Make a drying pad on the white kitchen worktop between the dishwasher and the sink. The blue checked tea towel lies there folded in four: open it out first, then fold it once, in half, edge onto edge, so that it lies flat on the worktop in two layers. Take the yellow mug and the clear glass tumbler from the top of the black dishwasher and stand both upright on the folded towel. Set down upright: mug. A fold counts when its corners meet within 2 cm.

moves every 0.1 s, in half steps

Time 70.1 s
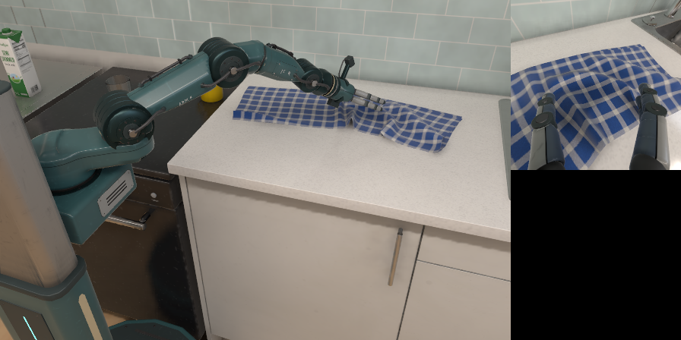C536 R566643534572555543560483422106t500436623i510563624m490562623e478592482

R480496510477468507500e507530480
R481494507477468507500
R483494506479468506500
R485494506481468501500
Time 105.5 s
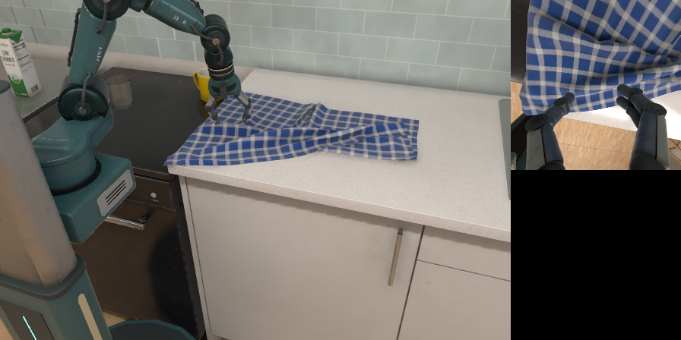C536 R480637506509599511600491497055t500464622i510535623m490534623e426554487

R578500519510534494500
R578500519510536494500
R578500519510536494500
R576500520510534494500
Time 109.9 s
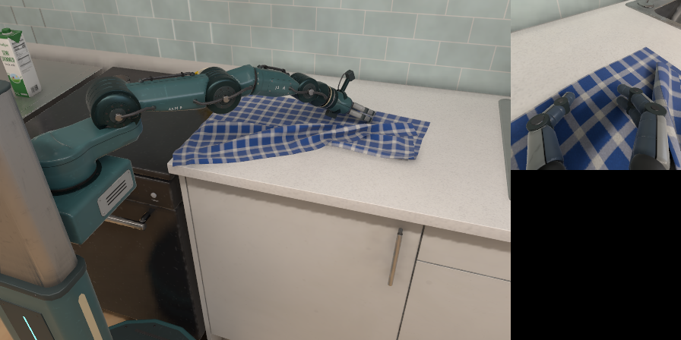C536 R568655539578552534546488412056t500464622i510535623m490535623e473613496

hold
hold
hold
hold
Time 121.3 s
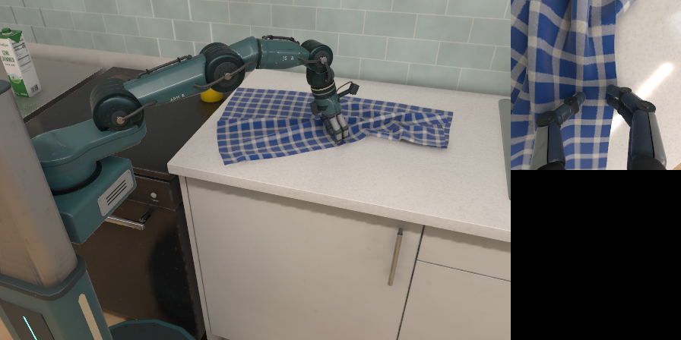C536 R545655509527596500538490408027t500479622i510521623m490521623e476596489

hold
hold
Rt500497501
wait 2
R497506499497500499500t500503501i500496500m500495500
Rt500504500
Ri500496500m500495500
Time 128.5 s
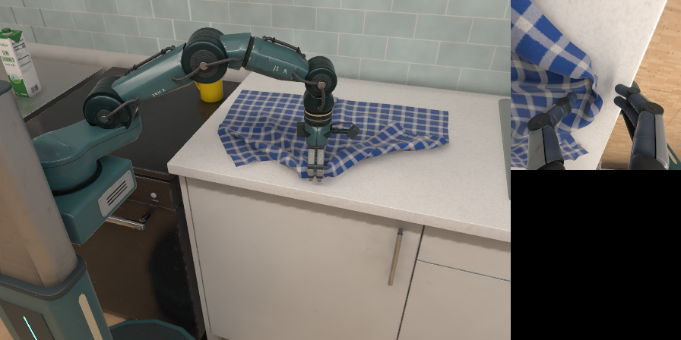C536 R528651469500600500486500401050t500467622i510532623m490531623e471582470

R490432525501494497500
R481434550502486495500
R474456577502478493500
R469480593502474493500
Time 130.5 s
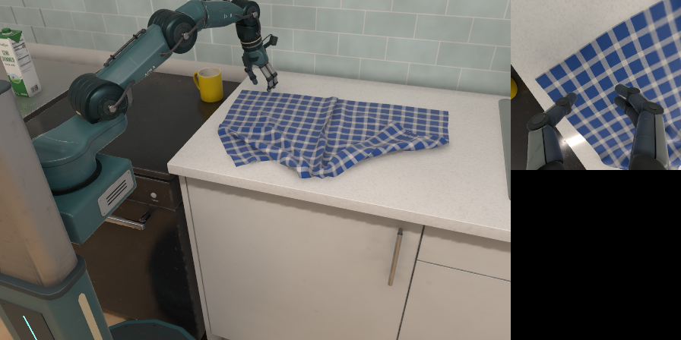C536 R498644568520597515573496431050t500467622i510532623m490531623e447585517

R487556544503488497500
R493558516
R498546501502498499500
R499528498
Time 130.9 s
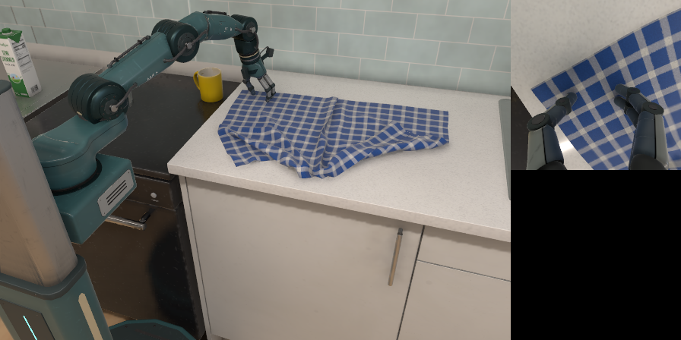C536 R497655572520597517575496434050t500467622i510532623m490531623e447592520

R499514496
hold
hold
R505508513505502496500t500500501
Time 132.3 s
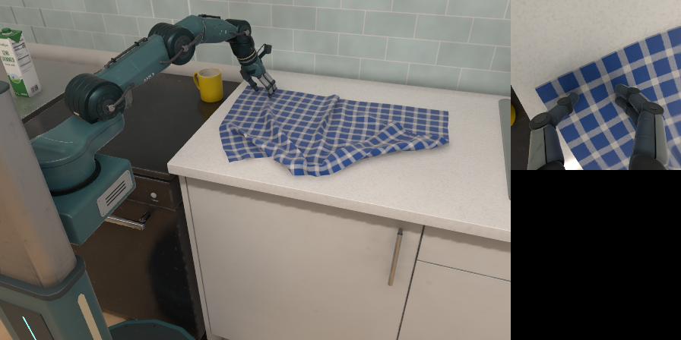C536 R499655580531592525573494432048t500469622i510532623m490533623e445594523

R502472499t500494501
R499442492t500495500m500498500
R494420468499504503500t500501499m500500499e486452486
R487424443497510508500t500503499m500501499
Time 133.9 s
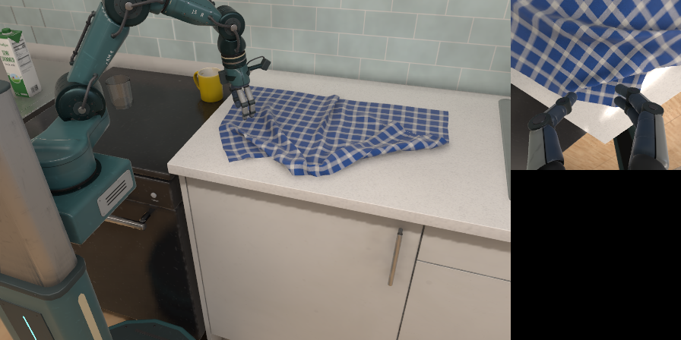C536 R485637513508600503540500408050t500467622i510532623m490531623e430559493

R482518404492516514500
R487530426494514511500
R493540460
R499538485
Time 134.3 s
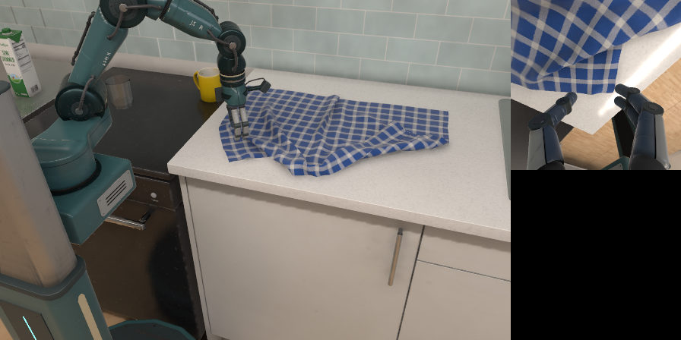C536 R482642498501600499531499405050t500467622i510532623m490531623e432559488

R499522498
R499506498
hold
hold
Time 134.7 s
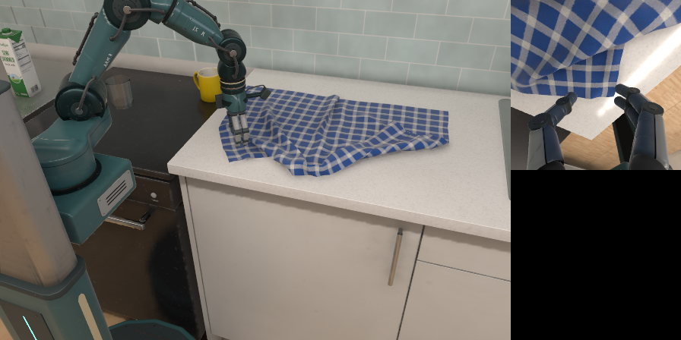C536 R482645498501600499531499405050t500467622i510532623m490531623e433560488

hold
hold
R504500499
hold
hold
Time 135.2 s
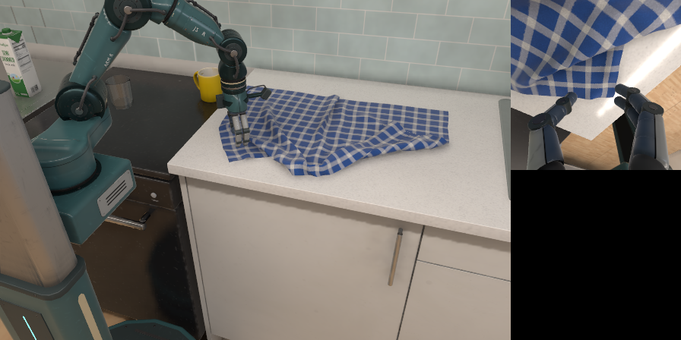C536 R482646498501600499531499405050t500467622i510532623m490531623e433560488

hold
R495514508500506500500
R493530520500512500500
R492538523502512499500
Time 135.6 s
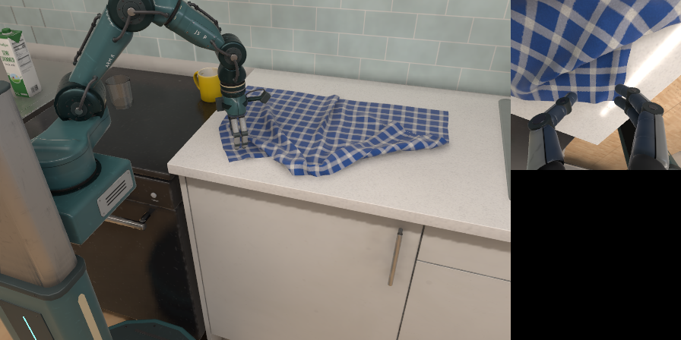C536 R481650501500600499526499403050t500467622i510532623m490531623e434561490

R493538516502510499500
R496532506
R498522501500502500500
R499512498
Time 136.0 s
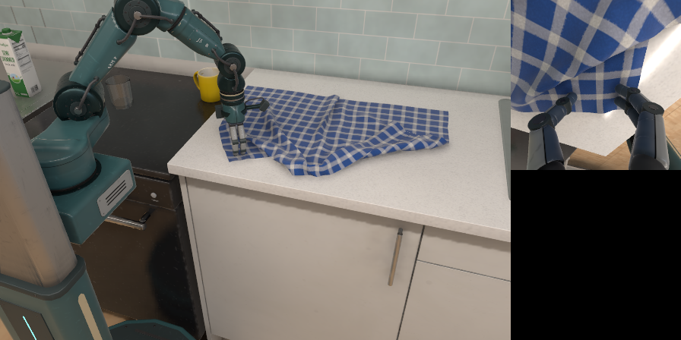C536 R481655503501600499522499403050t500467622i510532623m490532623e436564491

hold
hold
R483508496501512502500
R465508492501524502500
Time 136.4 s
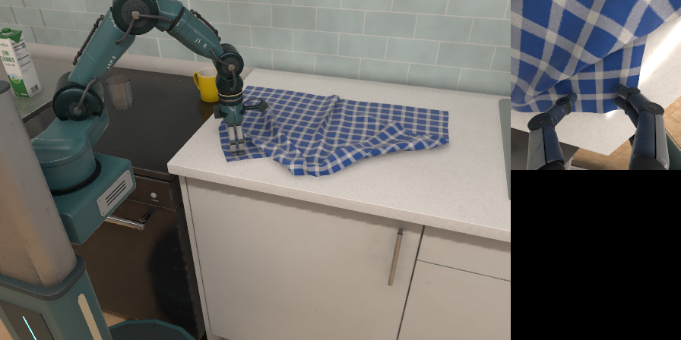C536 R479655502501600500517499401050t500467622i510531623m490531623e435563491

R451508489500530500500
R446506489500532500500
R445506491501534502500m500501501
R446508493499534503500
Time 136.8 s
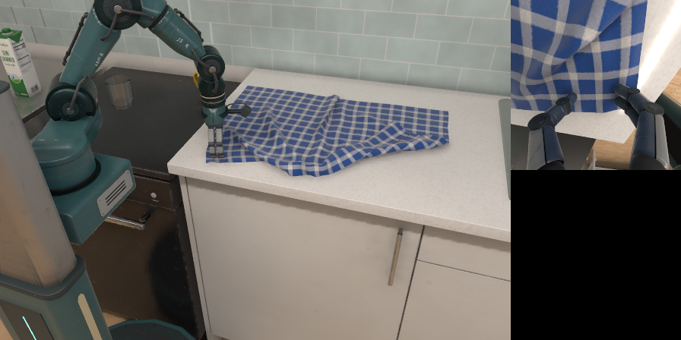C536 R468655501501600499493500400049t500467622i510531623m490531623e428560490

R444508494499534503500i500501500
R445508496501534502500
R450508498501532502500m500501501
R458508497501526502500
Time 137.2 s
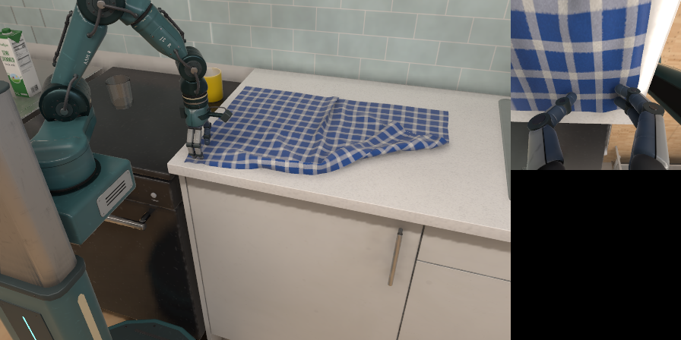C536 R458655500501600499470499404050t500467622i510532623m490531623e420557490

R473508497501516502500i500501501
hold
Rm500502502
Rt500502501
R499502498t500504500i500498500m500498501
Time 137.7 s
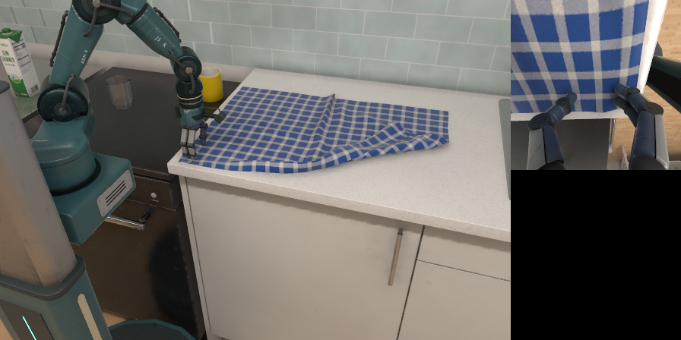C536 R455655500500600499466499406050t500467623i510532623m490531623e418557490

R497480499t500510498i500493499m500493499
R502452499t500519495i500485497m500485497
R522428500500496496500t500499500i500499500m500500499
R543422501500490489500m500504501
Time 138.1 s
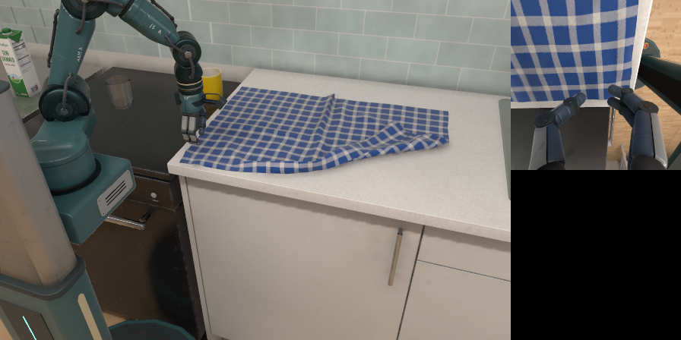C536 R458644501502600499468500405032t500477621i510524622m490524622e413554488

R552446501500488489500t500491502
R532478500500494494500
hold
R501500497m500501500
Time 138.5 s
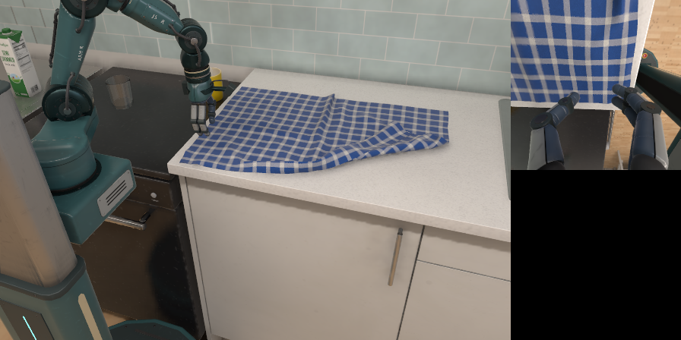C536 R464639501507600499472501404042t500471622i510528623m490528623e413553488

R501498497
R530498501500494494500
R572498504500484483500
R600498504500478477500
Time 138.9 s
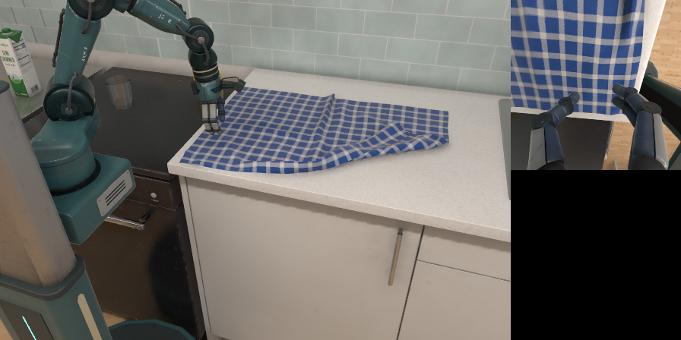C536 R473639502514599499479503402043t500471622i510528623m490529623e416554488

R607498506500476477500
R605498507500476477500
R605496507501476474500
R605496505501476474500
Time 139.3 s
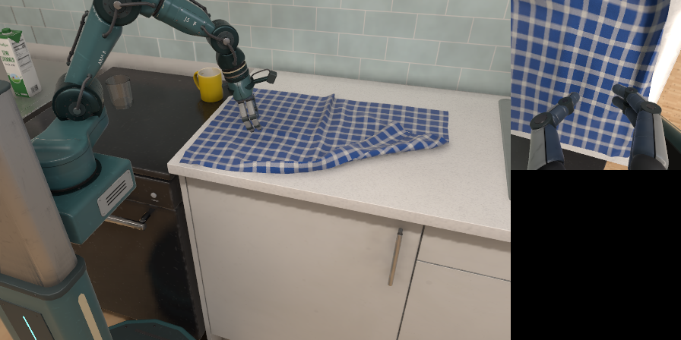C536 R496638504531595503497504400043t500471622i510528623m490529623e428558489

R605498505501476474500
R605498507501476474500
R605496507501476474500
R605496505501476474500
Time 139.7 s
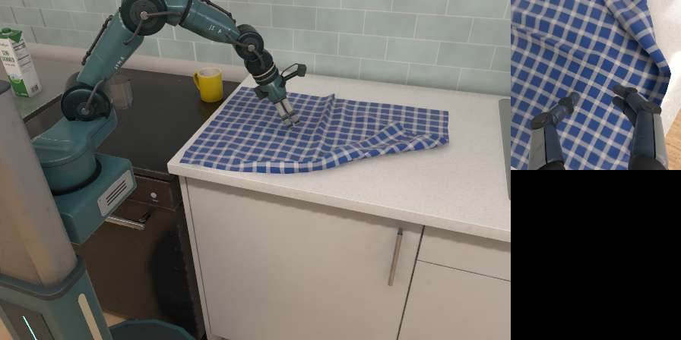C536 R519638506546588509515503401043t500471622i510528623m490529623e440563489

R605498505501478474500
R605498507501478474500
R604498507501476474500
R604496507501476474500
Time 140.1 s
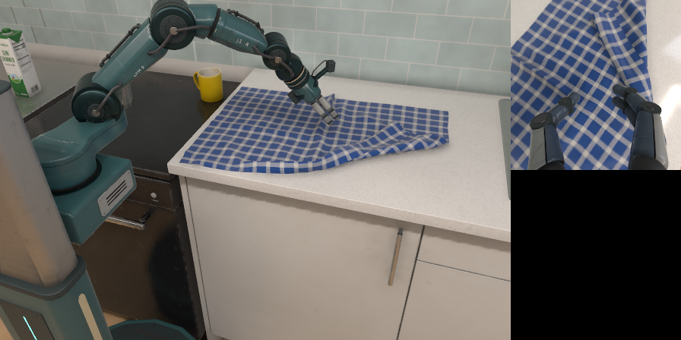C536 R539638508557581516529499404043t500471622i510528623m490529623e454571487

R605496507501476474500
R605498507500476472500
R603500505500476472500
R596504506501478476500
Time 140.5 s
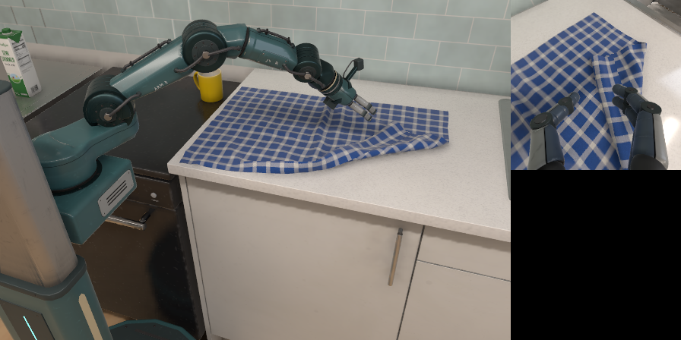C536 R564638509568568528546490412043t500471622i510528623m490529623e469582484

R588506507500480478500
R562518504500484483500
R531530503
R510524503502496495500
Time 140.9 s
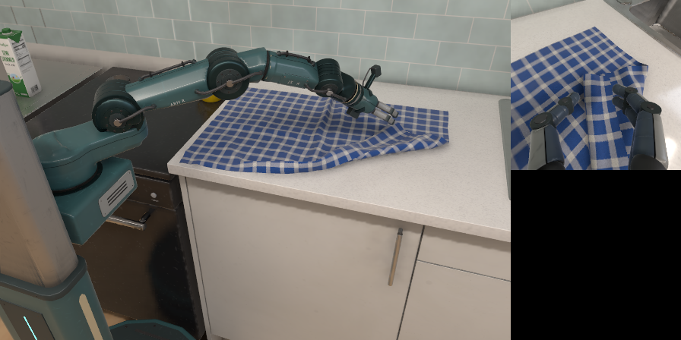C536 R575642511571562534553486416043t500471622i510528623m490529623e479596480

hold
hold
hold
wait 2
R496498500
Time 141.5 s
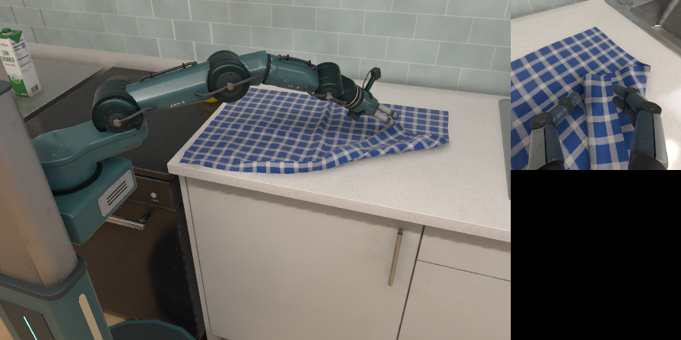C536 R575643511571561535553486416043t500471622i510528623m490529623e479597479

R494496500
hold
hold
hold
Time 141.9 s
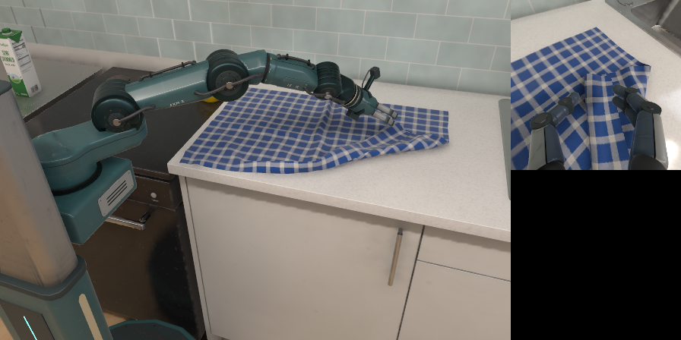C536 R575643511571561535553486416043t500471622i510528623m490529623e479597480

R507514508502502489500
R517532515505502479500
R515542518503502480500
R511540511502502484500
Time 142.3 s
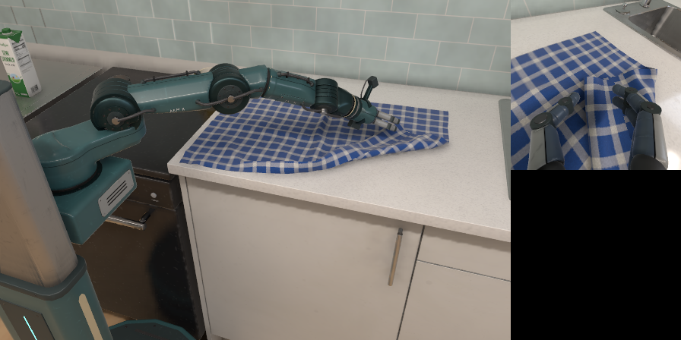C536 R578650514578552535550481415043t500471622i510528623m490529623e479606482

R504532505
R499524498
R497512499
hold
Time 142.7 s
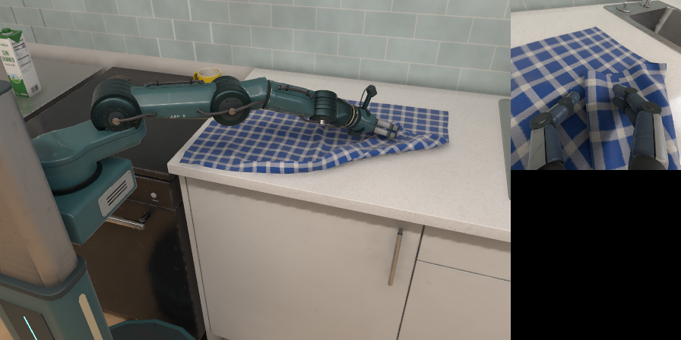C536 R579654514579550535549481415043t500471622i510528623m490529623e479613482

hold
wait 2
R497496499497500497500t500505500i500495500m500495500
R497496499492500497500
R497496499490500497500t500505500i500495500m500495500
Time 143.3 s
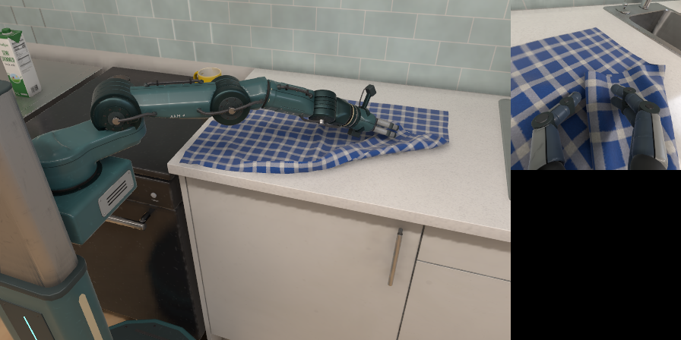C536 R579654514580550534549478416037t500474622i510525623m490526623e479612482

R497496499490500497500t500505500i500495500m500494500
R497498497492502497500t500505500i500495500m500494500
R496498500492500497500t500505500i500495500m500494500
R496498500491500499500t500505500i500495500m500494500
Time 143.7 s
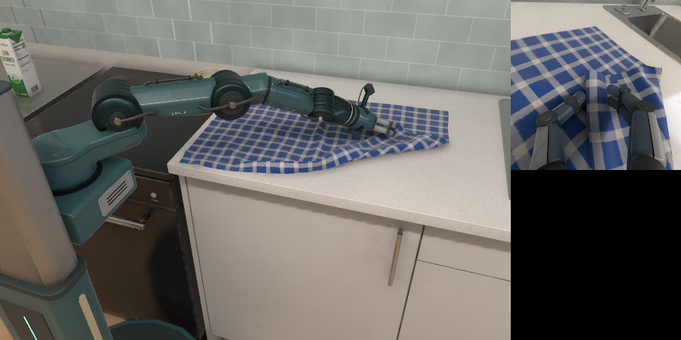C536 R579654514581550530548472417025t500480622i510520623m490519623e479610483

R497498497491500499500t500505500i500495500m500494500
R497498497490500497500t500505500i500495500m500494500e501496502
R496498500492500497500t500505500i500495500m500494500e495508508
R496496501495502498500t500505500i500495500m500494500
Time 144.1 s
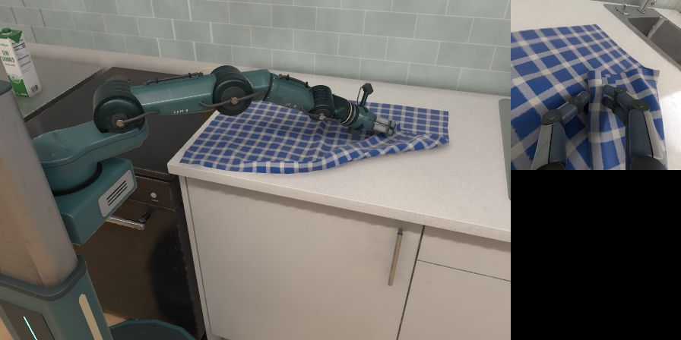C536 R579654514582551527548466419013t500486622i510514623m490513624e480608484

R497496499t500505500i500495500m500494500
Rt500505500i500495500m500494499
Rt500505500i500495500m500494499
Rt500505500i500495500m500494500
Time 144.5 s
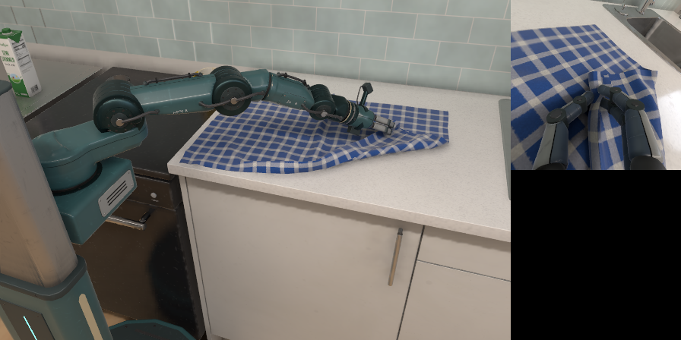C536 R579654514582550526547465419003t500491622i510509623m490507623e479608484

Rt500505500i500495500m500494500
Rt500506500i500494500m500493499
Rt500502499i500493499m500492498
Ri500492499m500495498
R497498499t500511496i500493497m500491496
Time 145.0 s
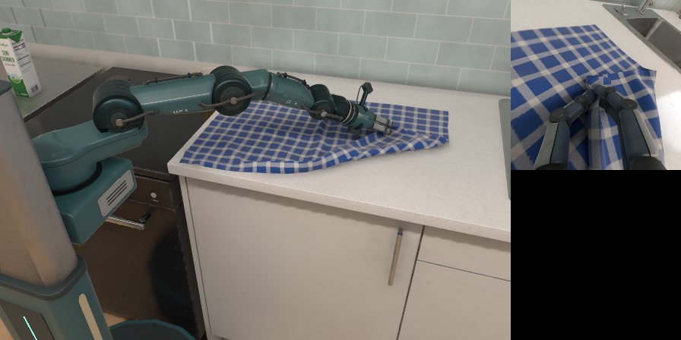C536 R579654514582550526547465419000t500491624i510504625m490505625e479608484

Rt500522489i500486492m500483491
Rt500530481i500479487m500476486
Rt500530479i500477485m500474484
Ri500478486
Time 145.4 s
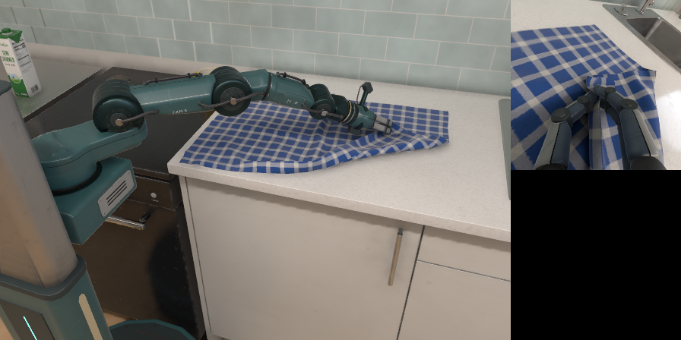C536 R579654514582550526547465419000t500495622i510503623m490504624e479608484

Rt500528480
hold
R497496497
R496482495500502500500
R495464491500504500500
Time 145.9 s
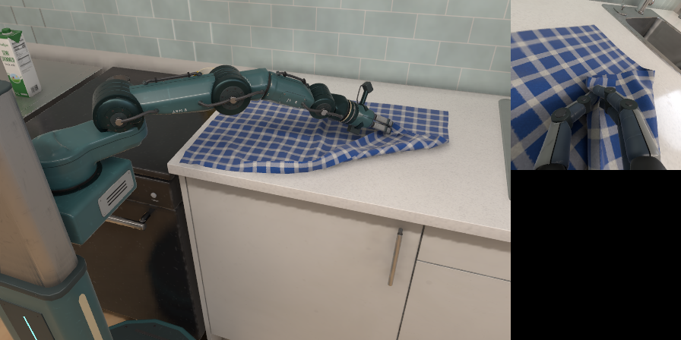C536 R579653514582551525547465419000t500495622i510503623m490504624e479607484

R495448487501506502500
R494446485501506502500t500527481
R496462489500504500500
hold
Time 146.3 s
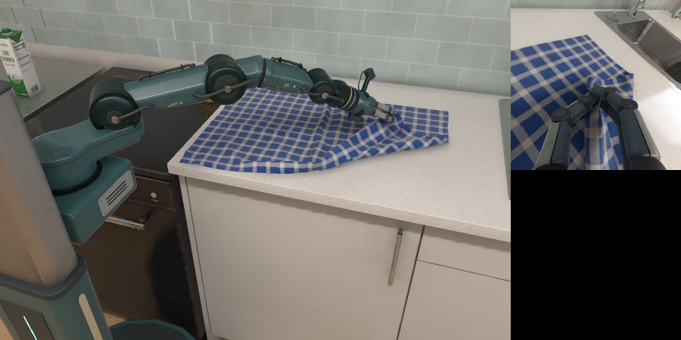C536 R578643512583551523544465417000t500496622i510502623m490504624e477601485

hold
hold
hold
R501470470497512508500
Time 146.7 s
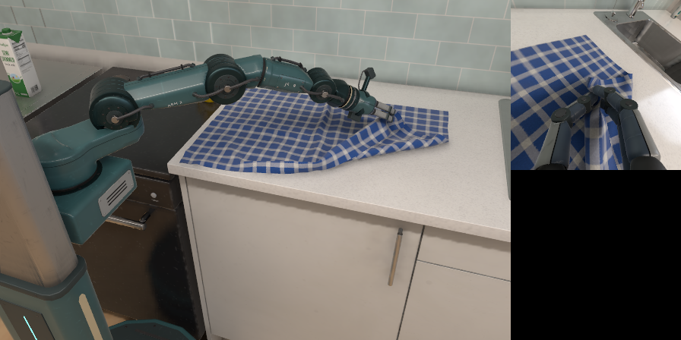C536 R579643511582552522544465417000t500496622i510502623m490504624e477601485

R505444440494522517500
R505438419496528517500
R505448412497530514500
R506462410499530509500
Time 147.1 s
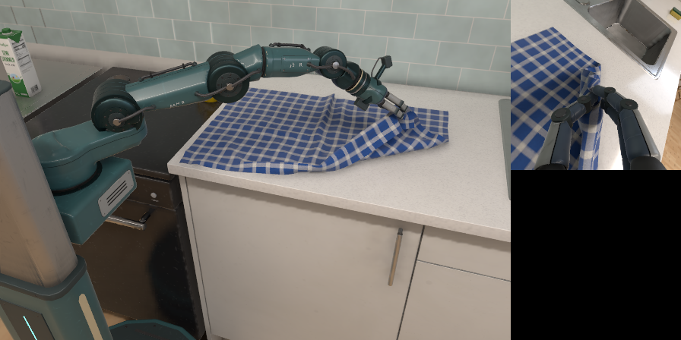C536 R581631494579562503530467410000t500496622i510502623m490503624e479598481

R505476408500528506500m500476485
R506492405501528504500
R508506405500528500500
R510524408499528498500
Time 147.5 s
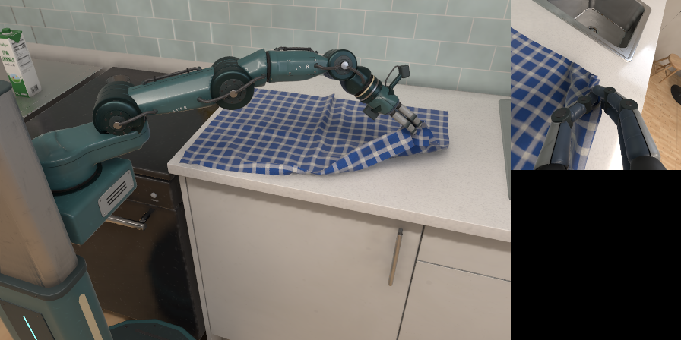C536 R583631474577563488512468406000t500496622i510502623m490503624e482599474

R509536413500526496500
R512546418501524491500
R512554425499524487500e512550476
R512556437497522486500e510548477
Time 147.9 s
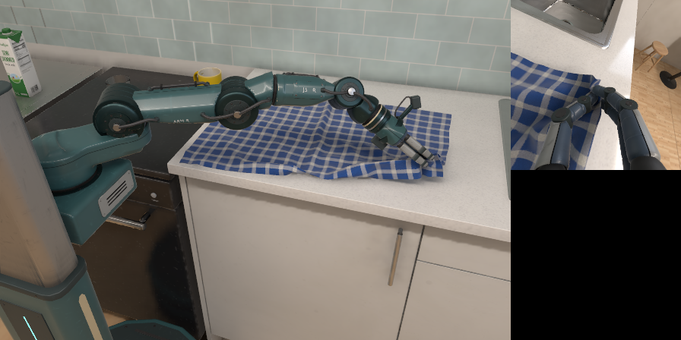C536 R586642457577558474492468406000t500496622i510502623m490503624e484607468

R509552451497516486500e505548481
R504544466499512487500e501542487
R501534480500508489500e501530491
R499518492
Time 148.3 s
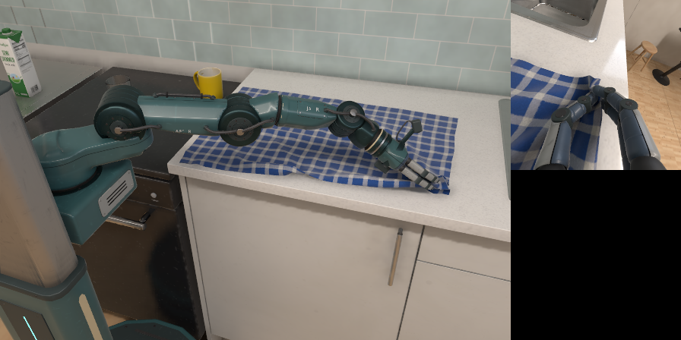C536 R588651451579552467483468407000t500496622i510502623m490503624e485615465

hold
hold
hold
R498478507496494501500
R499464515495488504500
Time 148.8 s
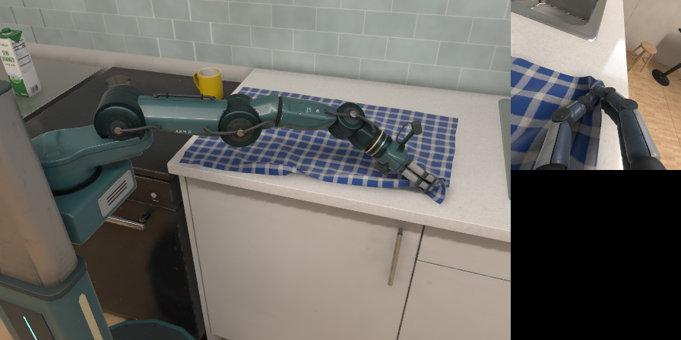C536 R588650451580551468484467407000t500496622i510502623m490503624e485615465

R499470526496484506500
R499486530497484503500
R500508532498486501500
R501526530499488498500
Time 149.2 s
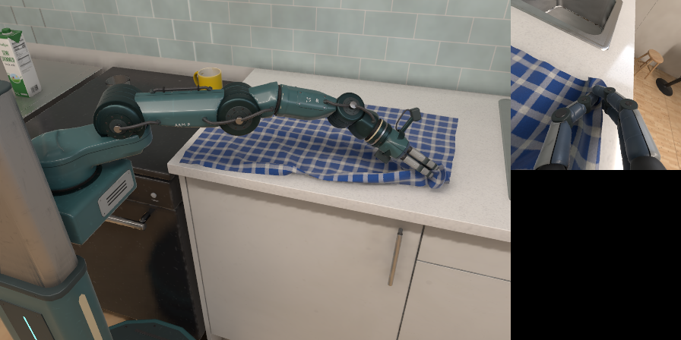C536 R589646457581553475494464407000t500496622i510502623m490503624e485610466

R500532522499490498500
R498528516499494498500
R497514510
hold
